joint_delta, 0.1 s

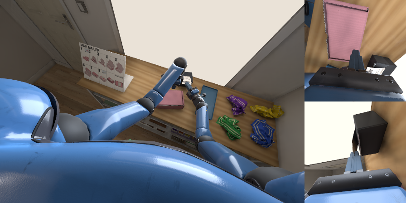R joints 4 16 54 -69 41 -28, 689 -125 92, 83 55 -3, -3 0 -100, 0. L joints -25 38 67 0 -106 -55, 597 -23 141, 0 0 -100, 98 18 0, 0. Torso joints 753. Camera 93 15 820, 45 11 -88, 24 -97 0

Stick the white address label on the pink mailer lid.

R501495512493499510499
